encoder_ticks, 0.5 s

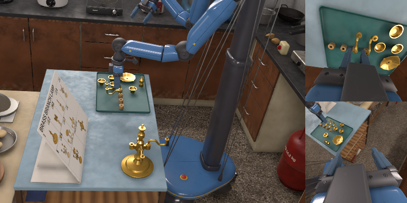R joints 50 0 117 52 -109 -71, 417 -362 264, 55 50 -67, 67 -74 0, 94. L joints -12 20 72 0 -92 13, 547 114 90, 0 0 -100, 1 -100 0, 30. Torso joints 842. Base. Camera 640 1757 1126, -15 -81 -56, -99 10 12
2622,2044,3380,2640,806,1239,94,1908,2277,2867,2047,999,2196,30,842,0,0,2048

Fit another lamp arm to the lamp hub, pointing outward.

2622,2044,3380,2640,806,1239,94,1908,2290,2785,2047,1067,2194,30,842,0,0,2048
